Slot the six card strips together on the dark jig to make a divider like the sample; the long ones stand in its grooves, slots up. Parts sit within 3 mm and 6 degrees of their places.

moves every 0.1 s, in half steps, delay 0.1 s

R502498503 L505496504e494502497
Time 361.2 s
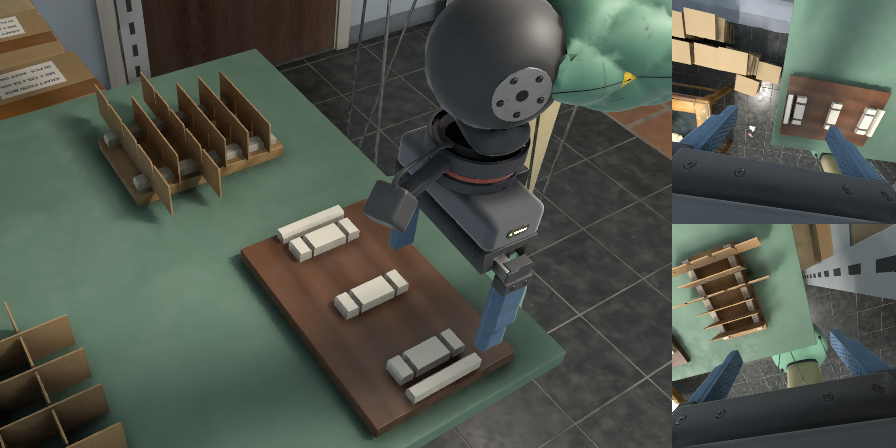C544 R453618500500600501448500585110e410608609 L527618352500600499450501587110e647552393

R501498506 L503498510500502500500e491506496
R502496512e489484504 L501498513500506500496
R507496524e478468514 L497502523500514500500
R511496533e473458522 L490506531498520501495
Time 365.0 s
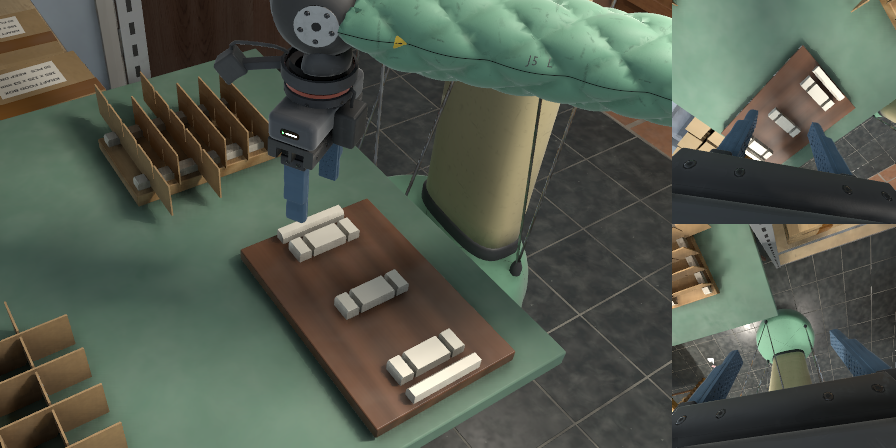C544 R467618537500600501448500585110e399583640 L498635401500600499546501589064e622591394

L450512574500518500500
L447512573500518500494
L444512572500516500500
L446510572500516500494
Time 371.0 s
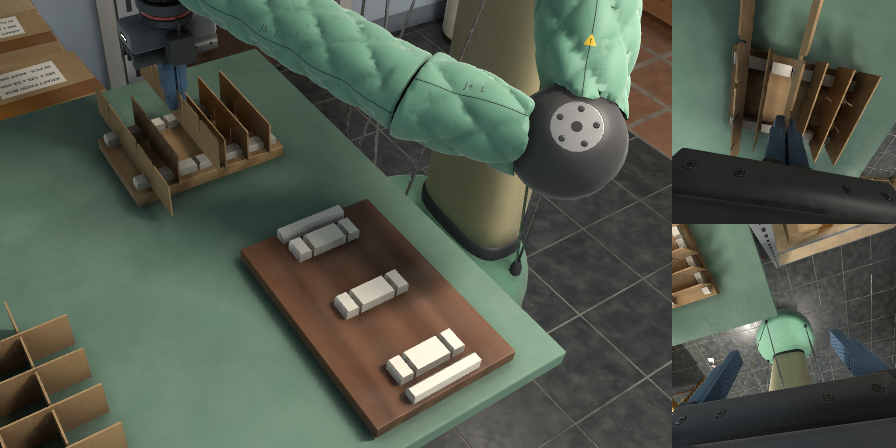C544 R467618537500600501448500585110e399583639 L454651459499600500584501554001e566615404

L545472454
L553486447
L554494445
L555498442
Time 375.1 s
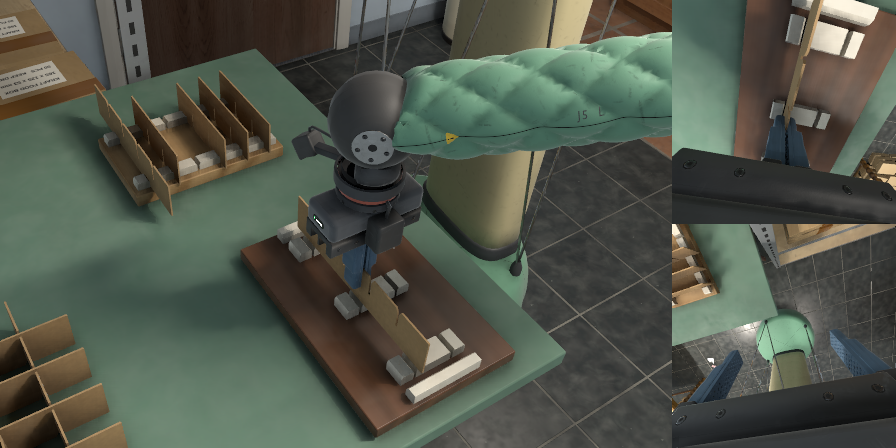C544 R467618537500600501448500585110e399583640 L513659391499600500584501554001e634564389

L501504502
L501506502
L501506502
L501504502
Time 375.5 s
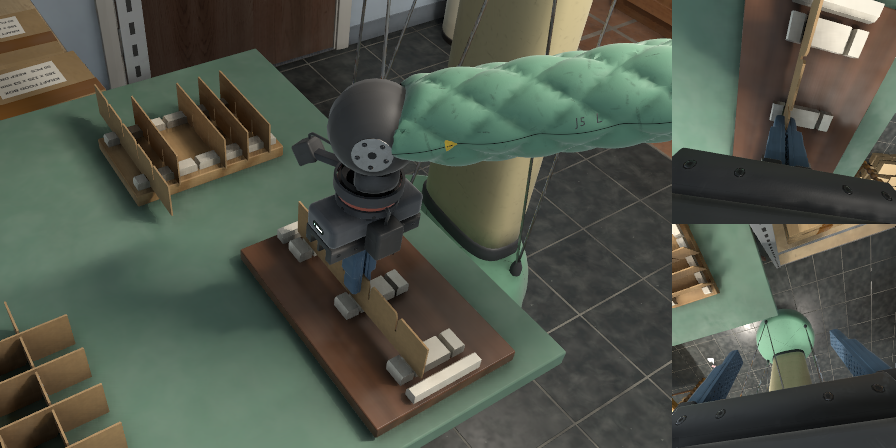C544 R467618537500600501448500585110e399583640 L513661391499600500584501554001e634565389

L501504502
L501506502
L501506502
L501506502500500500500
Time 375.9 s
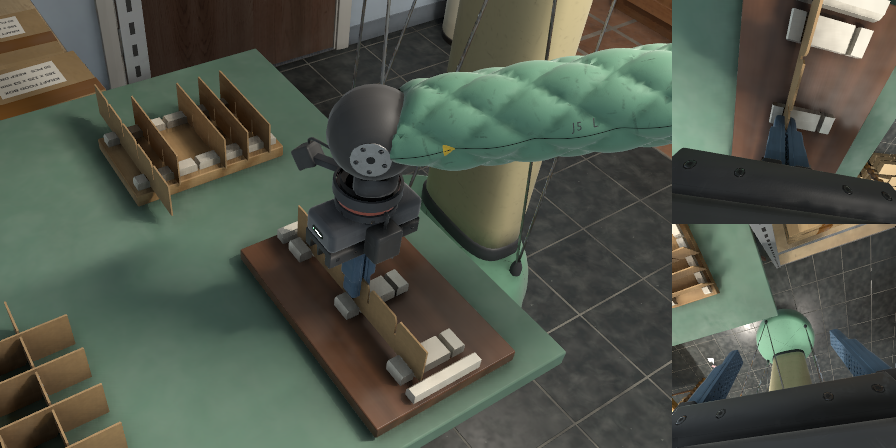C544 R467618537500600501448500585110e399583640 L513663391499600500584501554001e633566389

L501502502
L501502502
hold
L501498502
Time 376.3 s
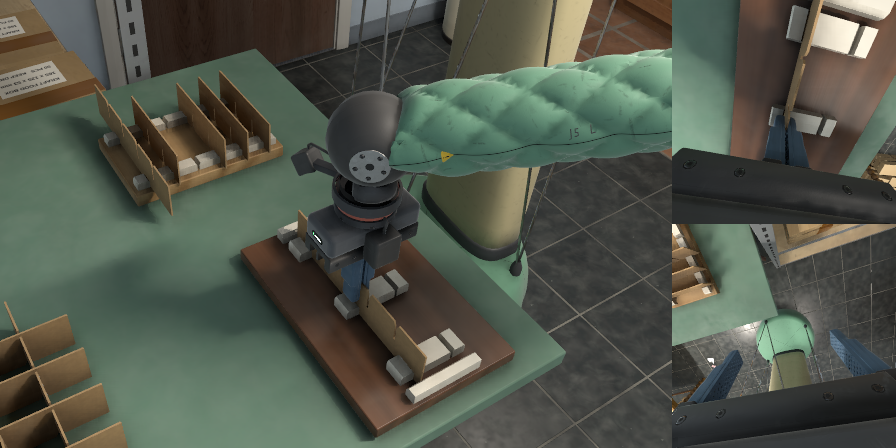C544 R467618537500600501448500585110e399583640 L513664391499600500584501554001e633567389

hold
hold
L501498502
L501500502
hold
L502502503
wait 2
L502500503500500500523
hold
L502498503
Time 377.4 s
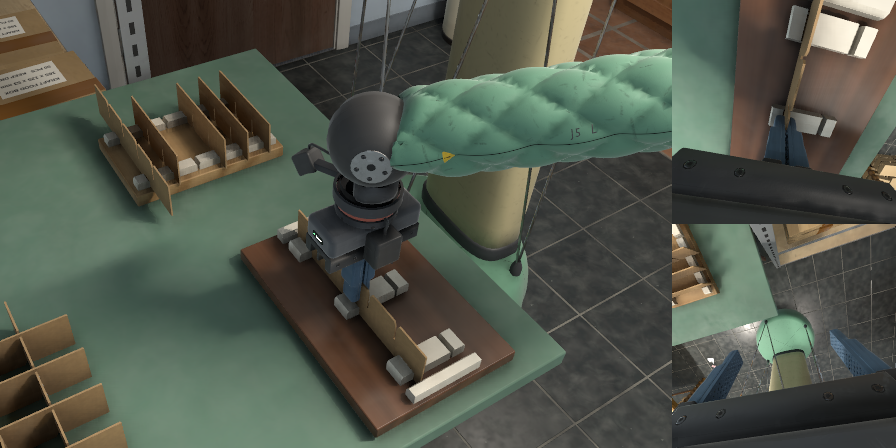C544 R467618537500600501448500585110e399583640 L513664391499600500584501554007e633567389

hold
L499492503
hold
L501492502
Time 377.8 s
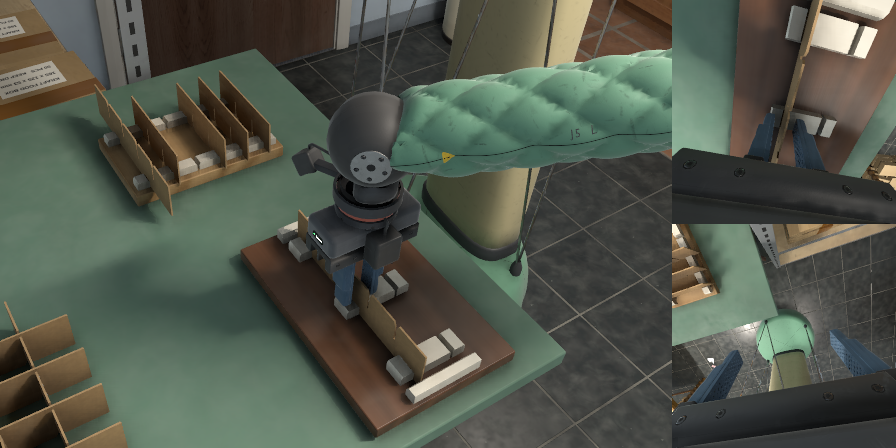C544 R467618537500600501448500585110e399583640 L513664391499600500584501554024e633567389

L501492502
L501488502
L501484502
L501478502
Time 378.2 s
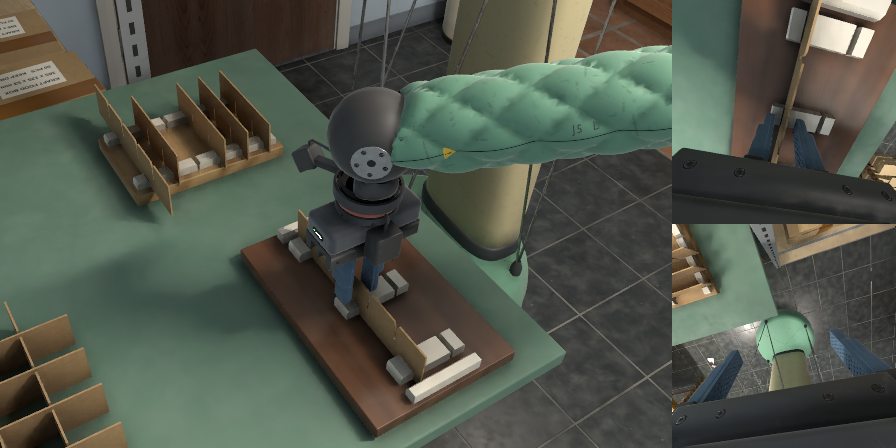C544 R467618537500600501448500585110e399583640 L513663391499600500584501554024e633566389

L501472502
L501462502
L500456504
L496450509
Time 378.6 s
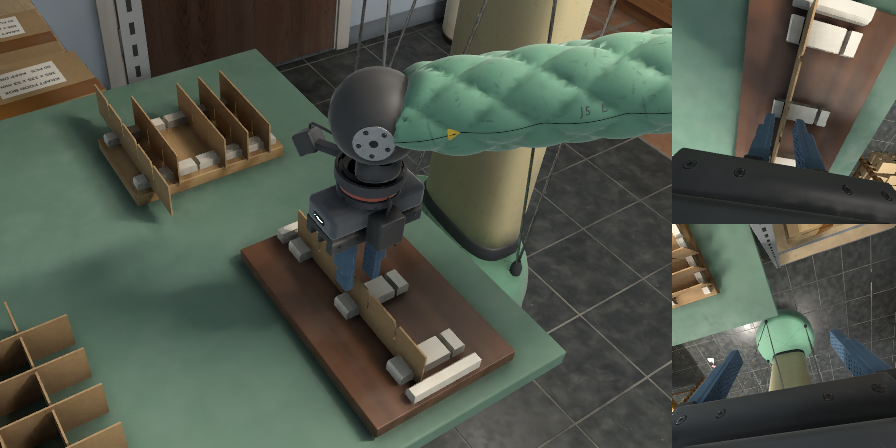C544 R467618537500600501448500585110e399583640 L513655391499600500584501554024e634562388

L485450515
L471456526
L457468538
L448482545
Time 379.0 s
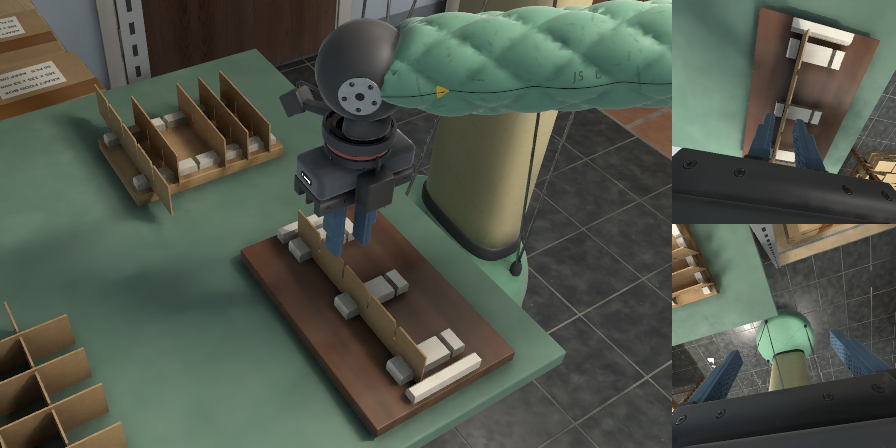C544 R467618537500600501448500585110e399583640 L507646396499600500584501554024e631565388

L442492551
L435496555
L435498555
L431498557
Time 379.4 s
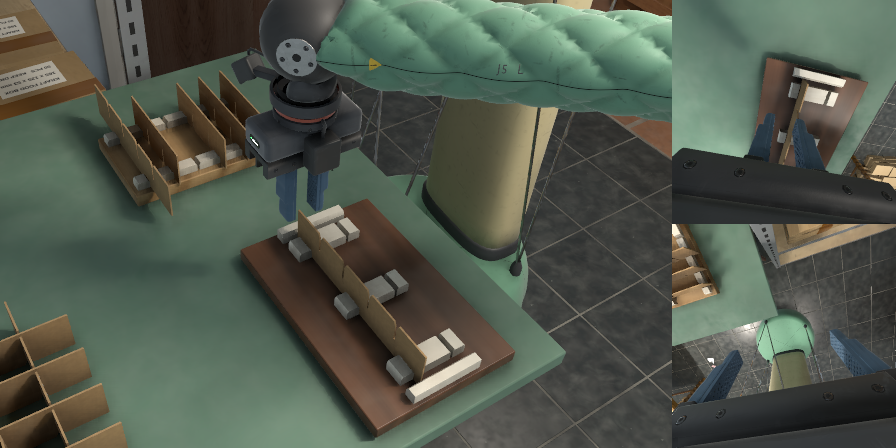C544 R467618537500600501448500585110e399583640 L495645406499600500584501554024e622576388

L429496561
L429494561
L429496561
L427498562
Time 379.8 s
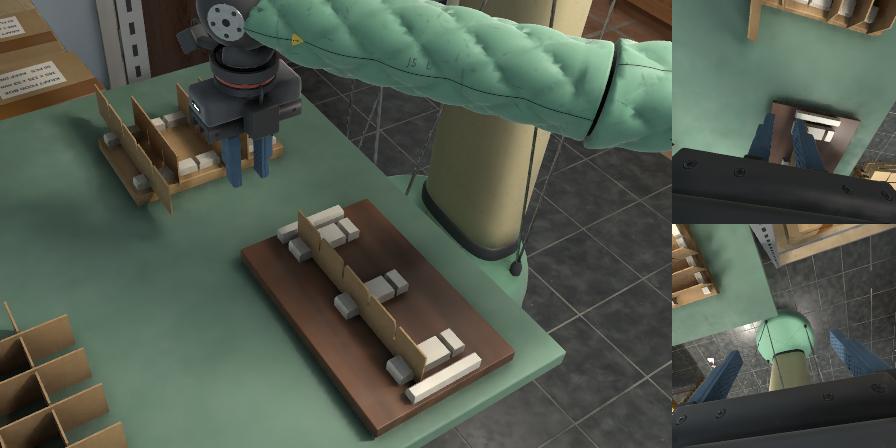C544 R467618537500600501448500585110e399583640 L477645420499600500584500554024e600594391

L424498561
L426498560
L428496559
L429496558
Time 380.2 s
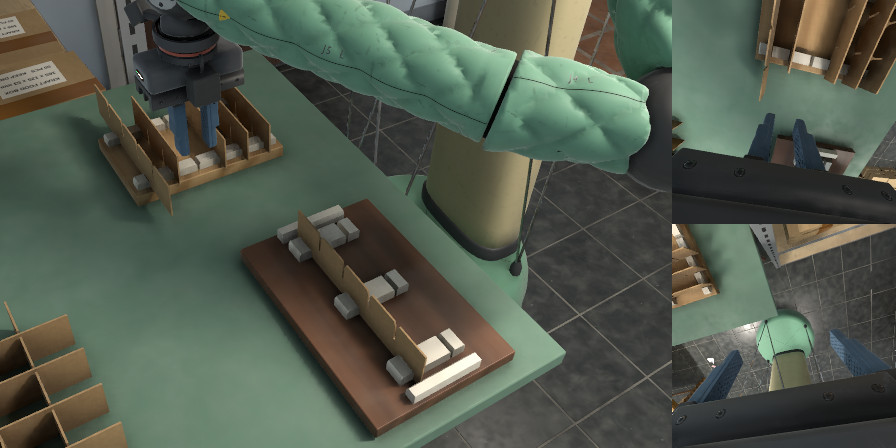C544 R467618537500600501448500585110e399583639 L461645433500600500584500554024e580605395

L431498557
L436498554
L443504553
L449512547
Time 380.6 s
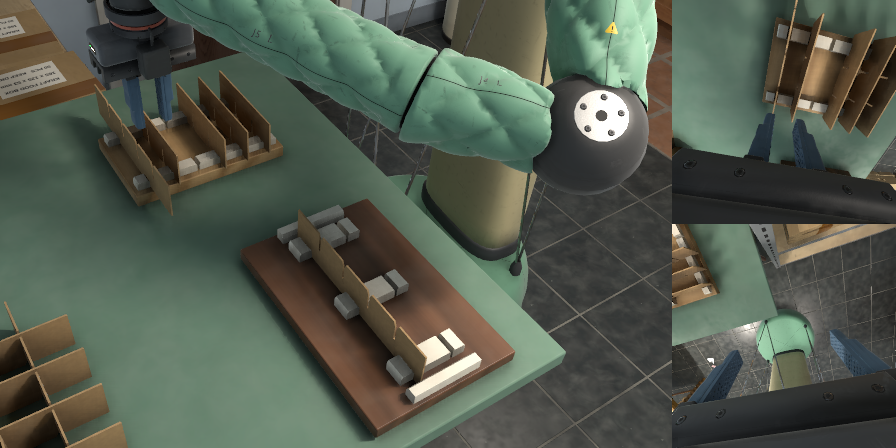C544 R467618537500600501448500585110e399583639 L448646444499600500584500554024e567610400

L459524541
L471534530
L484542516
L494544506
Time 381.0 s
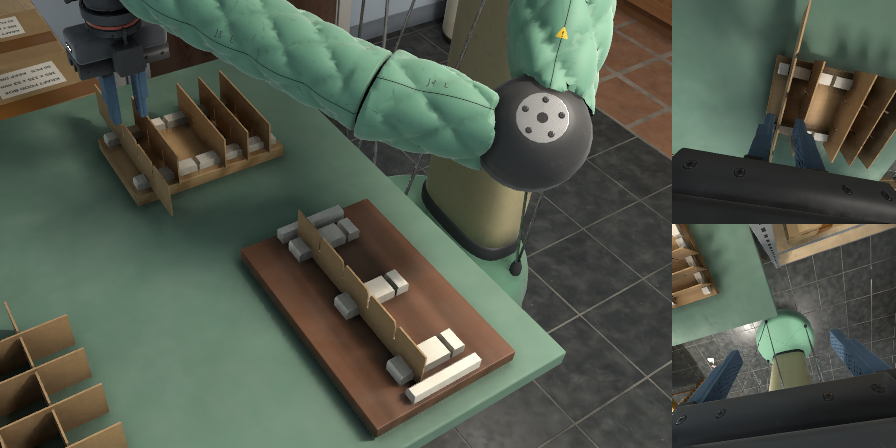C544 R467618537500600501448500585110e399583639 L439653451500600500584500554024e556615406

L499540503
L503532501
L503526501
L501516502
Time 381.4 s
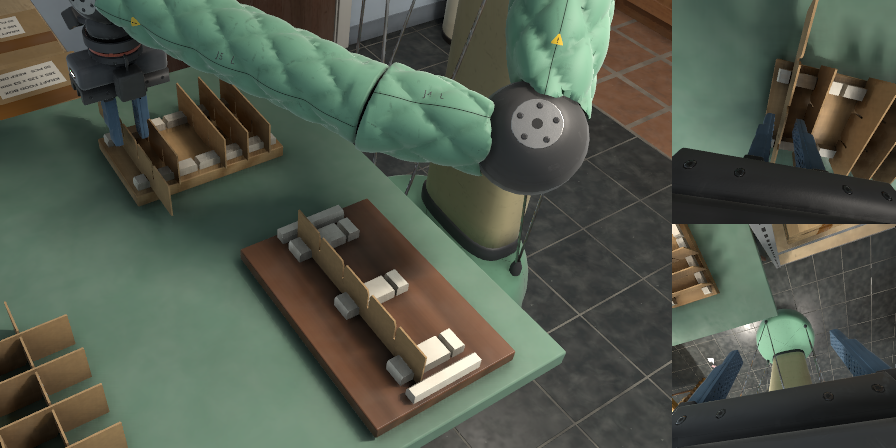C544 R467618537500600501448500585110e399583639 L439662452499600500584501554024e557618408

L501512502
L501506502
L501502502
hold
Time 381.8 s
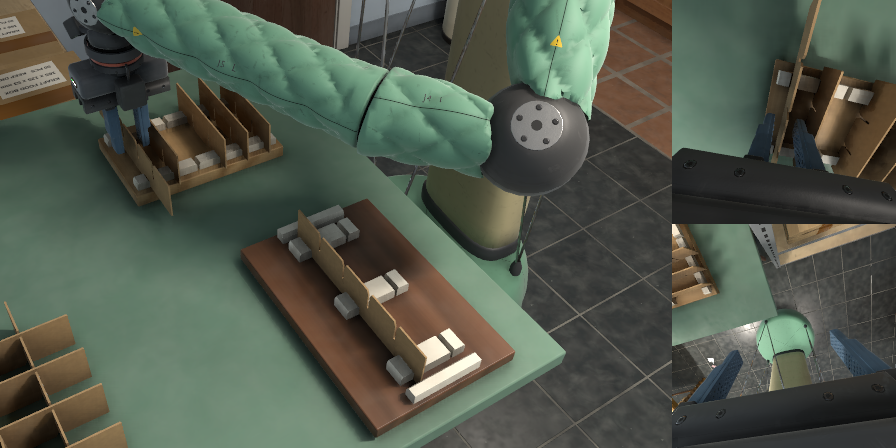C544 R467618537500600501448500585110e399583639 L439664452499600500584501554024e557619409

hold
L502498499
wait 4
L503498501
hold
hold
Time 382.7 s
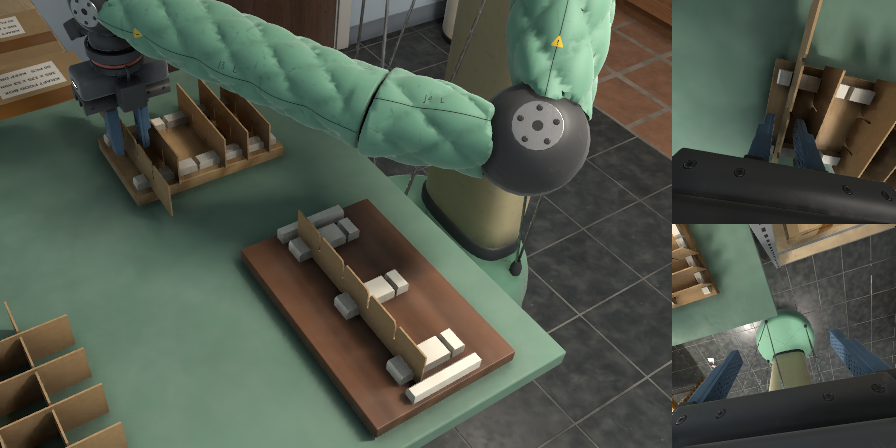C544 R467618537500600501448500585110e399583639 L439664451499600500584501554024e558619408

hold
L501496502500500500476
hold
hold
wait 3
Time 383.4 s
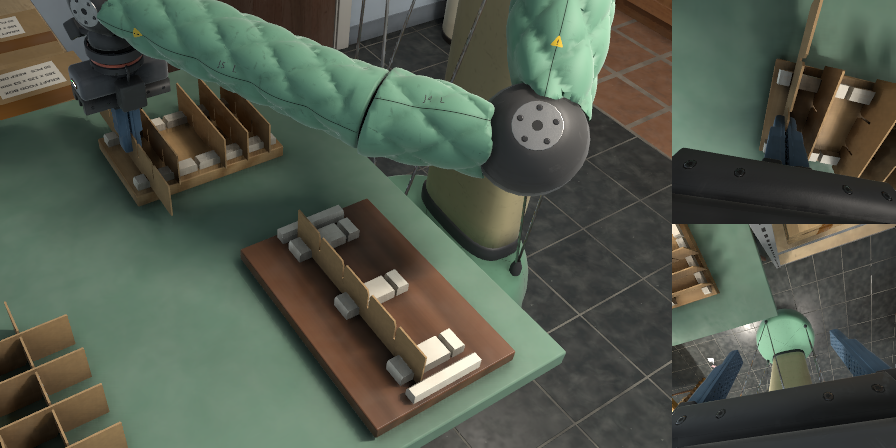C544 R467618537500600501448500585110e399583639 L439664452499600500584501554001e557618409

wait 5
L500494500
L500490500
L502486499
L503480501
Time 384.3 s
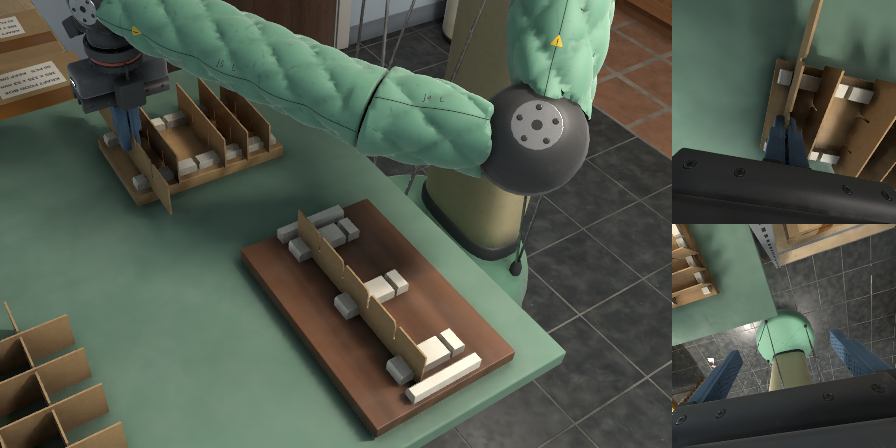C544 R467618537500600501448500585110e399583639 L439663451499600500584501554001e557618408

L501474502
L498466501
L500460500
L501452502
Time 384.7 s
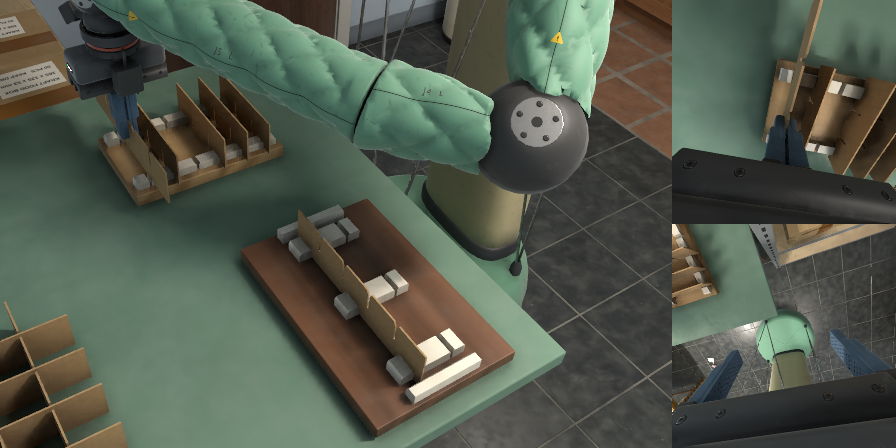C544 R467618537500600501448500585110e399583639 L438656451499600500584501554001e556616407

L503446501
L513444495
L526450485
L545462475
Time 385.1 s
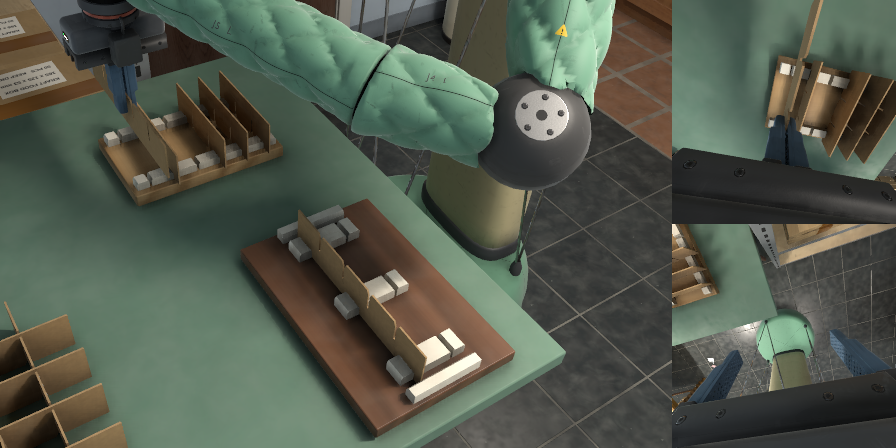C544 R467618537500600501448500585110e399583639 L440647450499600500584501554001e556613405

L561478466
L572488460
L572494460
L575496458
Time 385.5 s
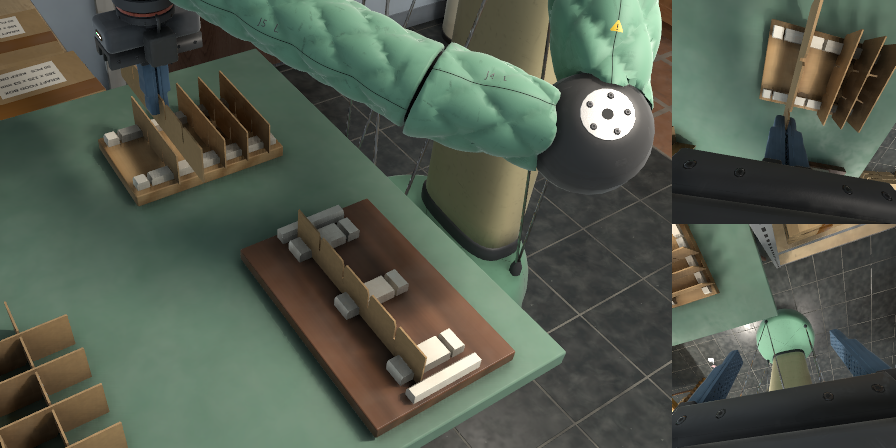C544 R467618537500600501448500585110e399583639 L453642442499600500584501554001e568609399

L576496455
L576498455
L578498451
L579498453
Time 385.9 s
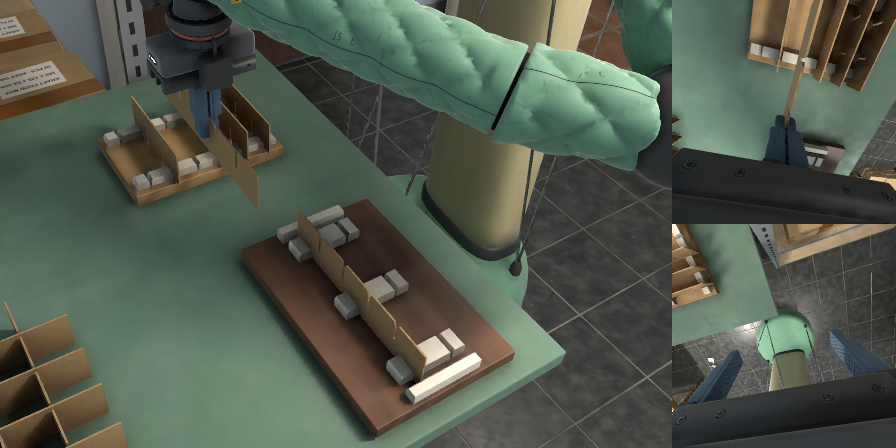C544 R467618537500600501448500585110e399583639 L472642430499600500584501554001e592599392

L579496453
L580496455
L583498456
L579500458
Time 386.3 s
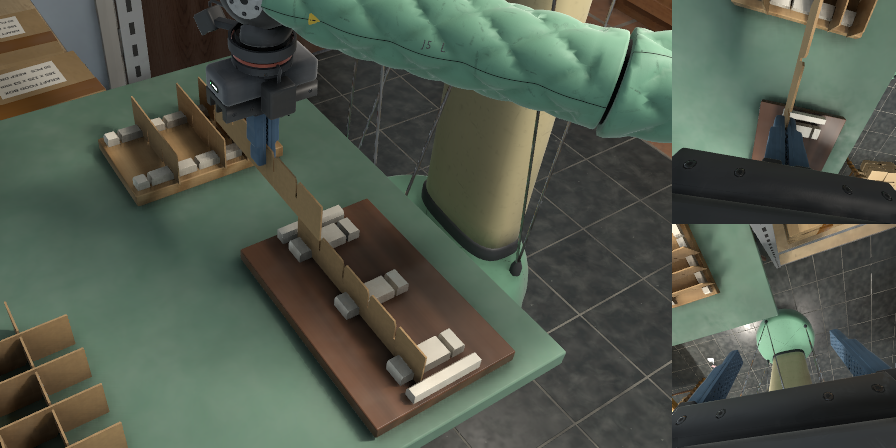C544 R467618537500600501448500585110e399583639 L487642421499600500584501554001e608589390

L575500453
L571498455
L573498459
L572498460
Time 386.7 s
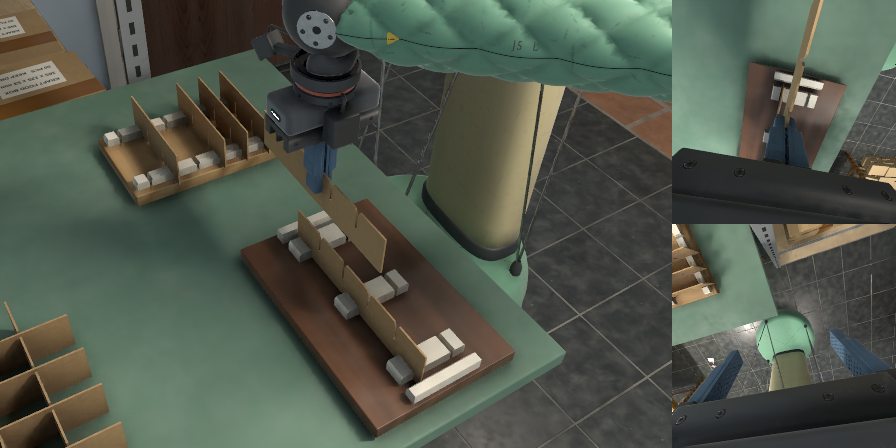C544 R467618537500600501448500585110e399583640 L506643409499600500584501554001e629568388

L566498463
L559502467
L554510470
L545520477
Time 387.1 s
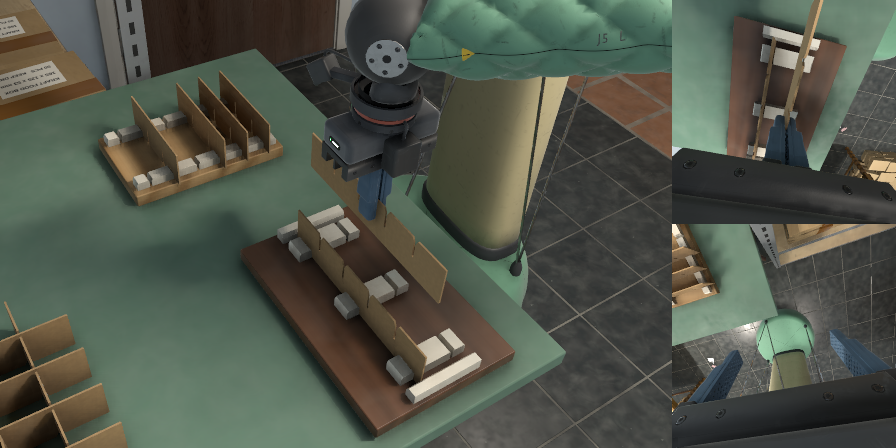C544 R467618537500600501448500585110e399583640 L519645401499600500584501554001e639552389

L534528483
L521534493
L509534500
L501528502
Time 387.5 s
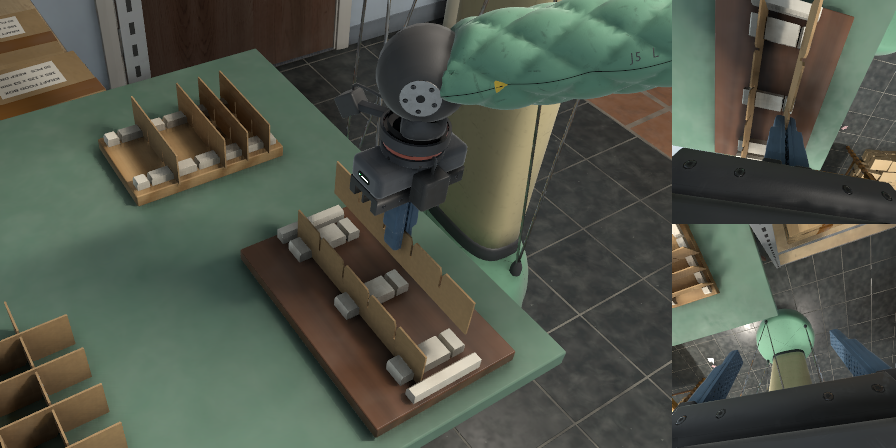C544 R467618537500600501448500585110e399583640 L524651398499600500584501554001e641549389

L501524502
L501516502
L501510502
L500504500
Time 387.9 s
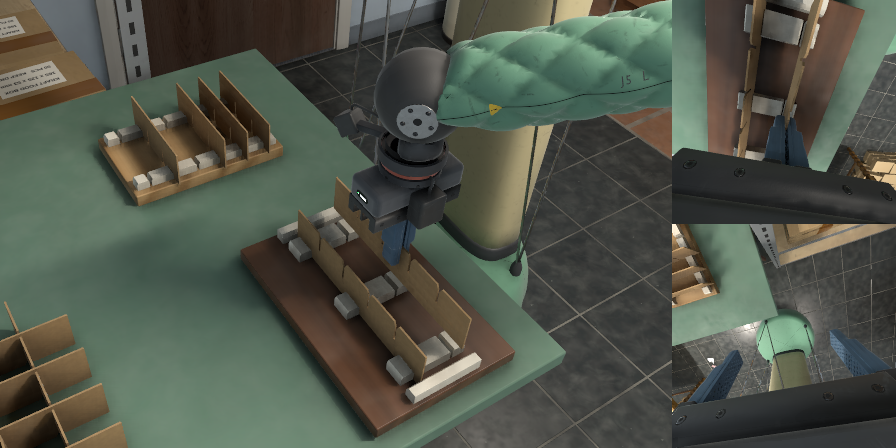C544 R467618537500600501448500585110e399583640 L524657398499600500584500554001e641553389

L500502500
hold
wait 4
L500496504
hold
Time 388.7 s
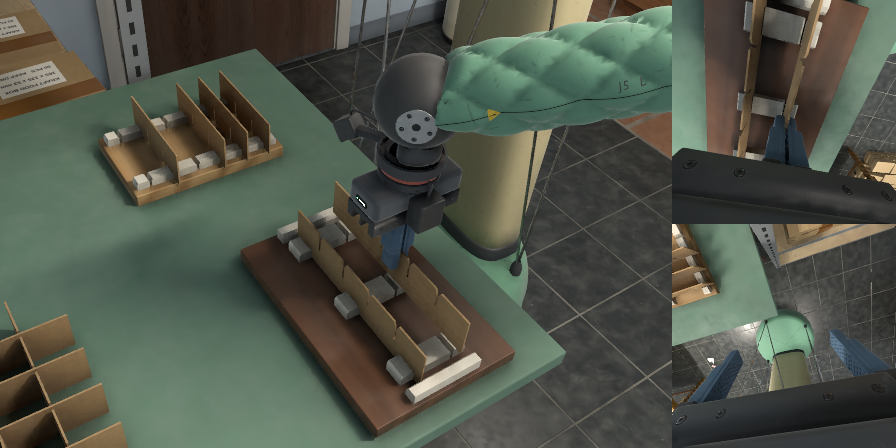C544 R467618537500600501448500585110e399583640 L524658398499600500584501554001e640553389

hold
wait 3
L500498504
hold
L501500502
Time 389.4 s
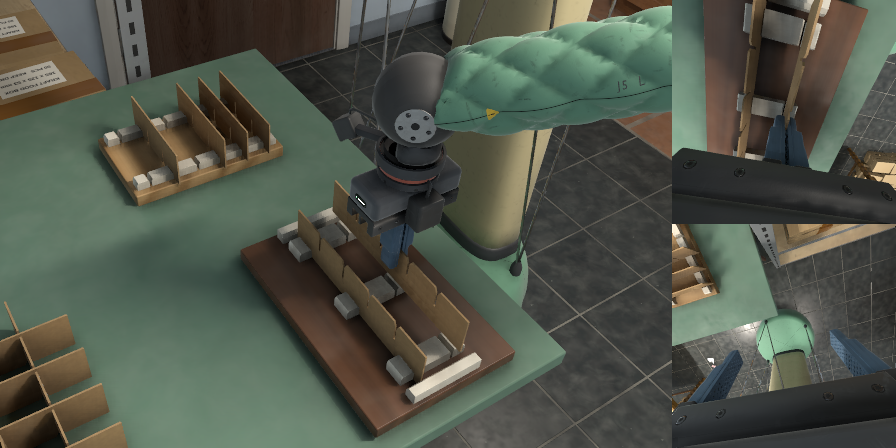C544 R467618537500600501448500585110e399583640 L524658398499600500584501554001e640554389

L501504502
L502506503
L502506503
L502506503
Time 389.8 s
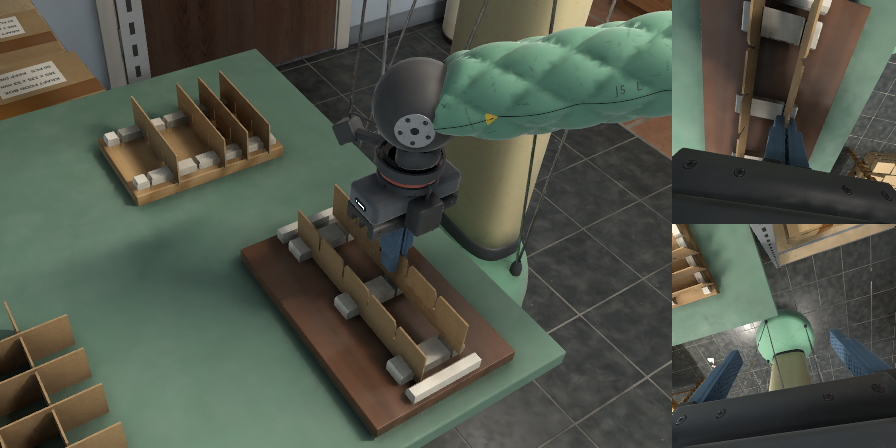C544 R467618537500600501448500585110e399583640 L524659398499600500584501554001e640554389

L500506504
L499506503
L501506502
L501506502
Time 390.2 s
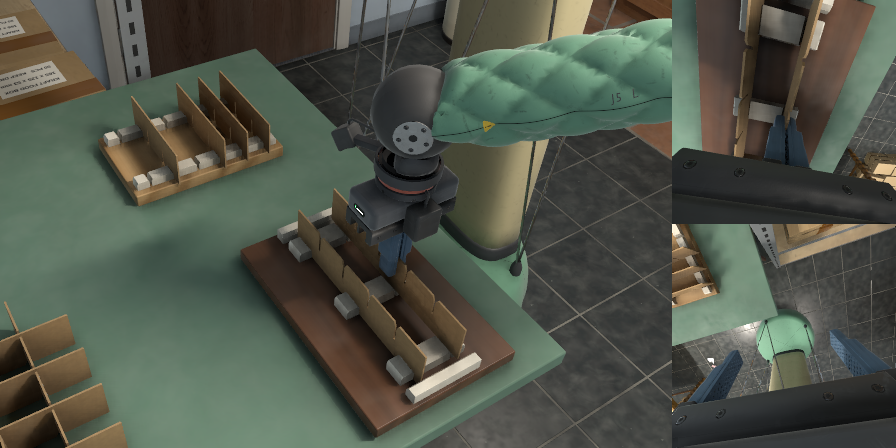C544 R467618537500600501448500585110e399583640 L524661398499600500584501554001e640556389

L501508502
L501506502
L501504502
L501502502
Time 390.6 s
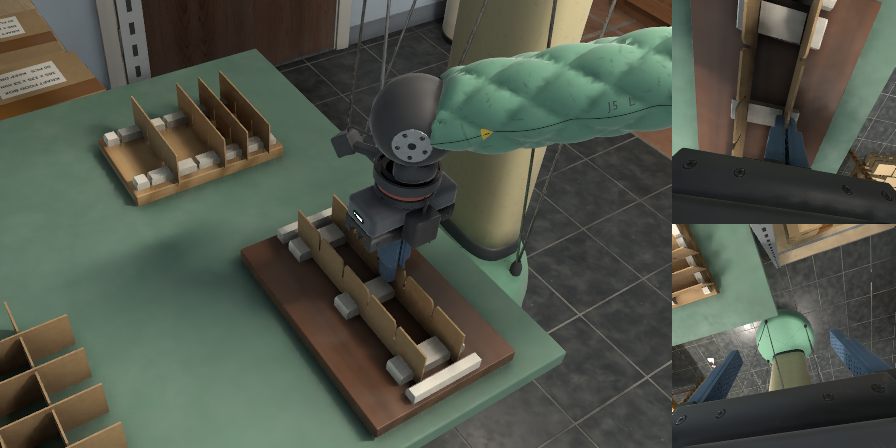C544 R467618537500600501448500585110e399583640 L524663398499600500584501554001e639557390

L502502503
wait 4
L502500503500500500523
hold
L502498503
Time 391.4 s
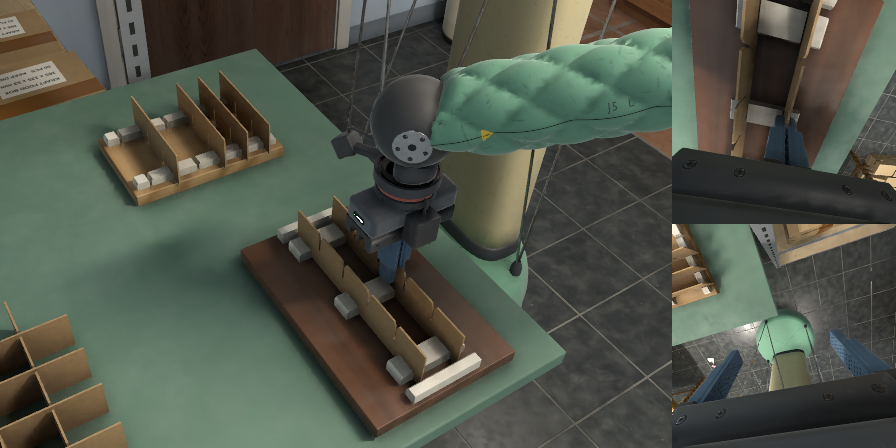C544 R467618537500600501448500585110e399583640 L524664398499600500584501554001e639558390

hold
L499492503
hold
L501492502
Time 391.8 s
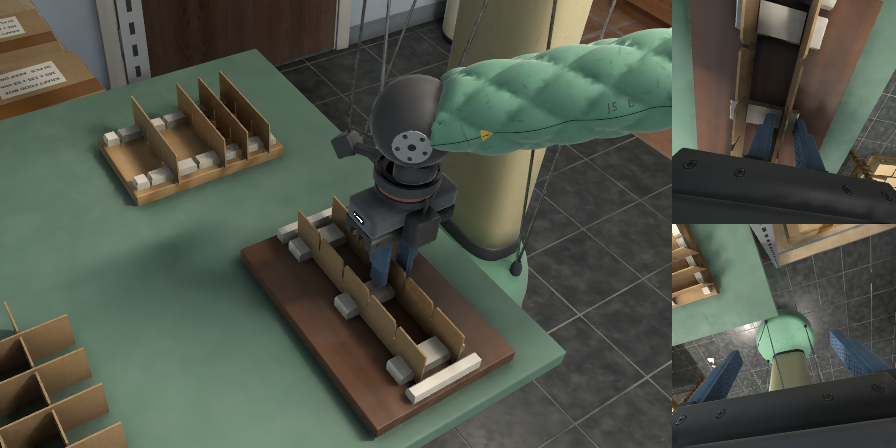C544 R467618537500600501448500585110e399583640 L524664398499600500584501554024e639558390

L501492502
L501488502
L501484502
L501476502
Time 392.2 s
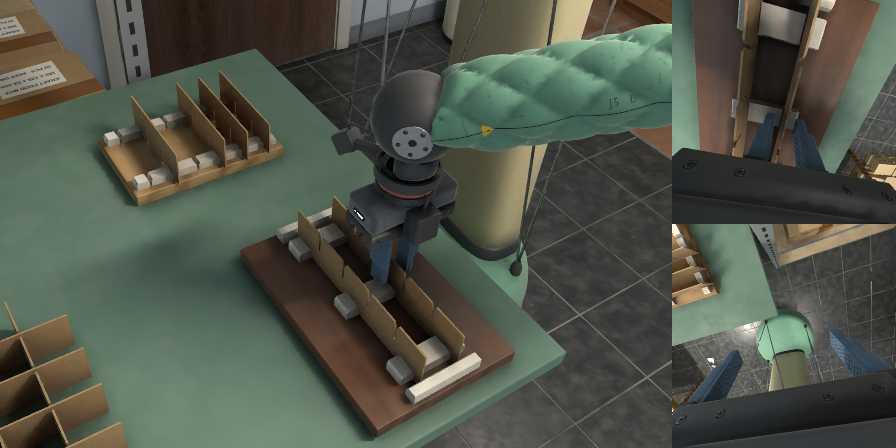C544 R467618537500600501448500585110e399583640 L524662398499600500584501554024e640557390

L502470503
L503464505
L501458506
L493450508
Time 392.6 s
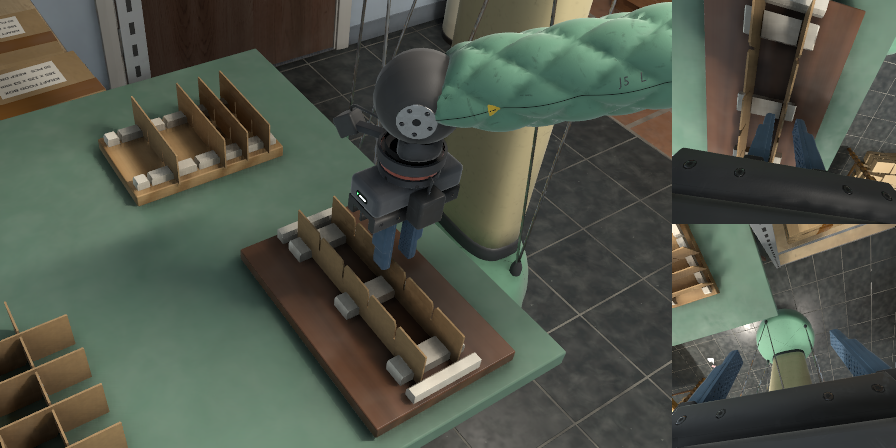C544 R467618537500600501448500585110e399583640 L524655399499600500584501554024e641551389

L485448513
L468458525
L455470534
L443480541
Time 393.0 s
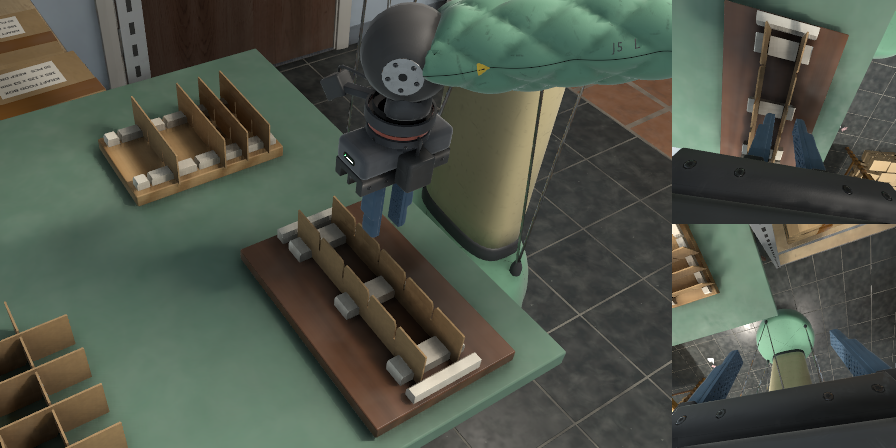C544 R467618537500600501448500585110e399583640 L518646402499600500584501554024e640552389

L439490546
L434496551
L431496553
L429496554
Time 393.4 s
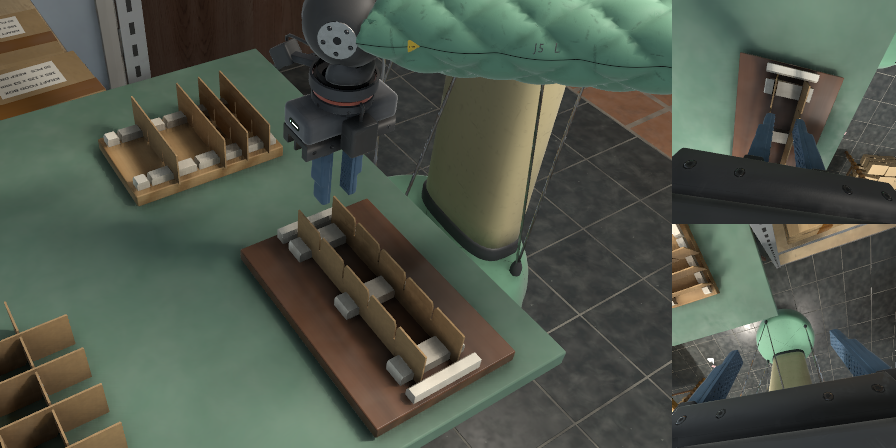C544 R467618537500600501448500585110e399583640 L504645412499600500584501554024e629570388

L427494557e412584506
L426496560
L424498561
L422500562
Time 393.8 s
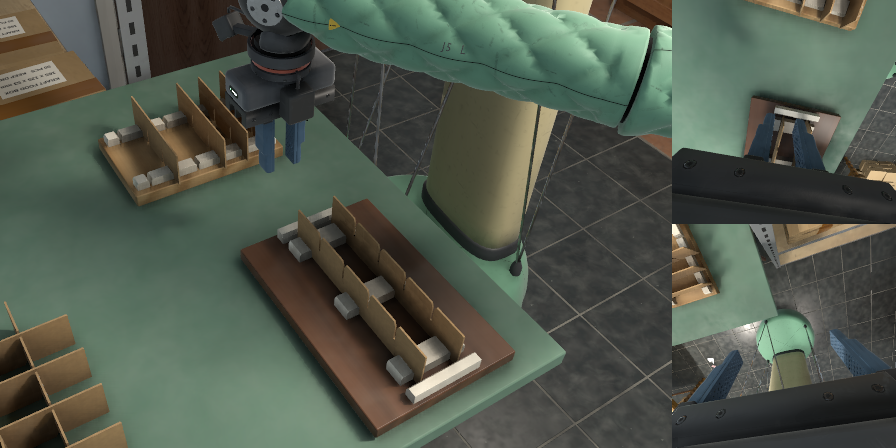C544 R467618537500600501448500585110e399583640 L488645425499600500584501554024e612588390

L425498558
L428498559
L426498560
L428498556
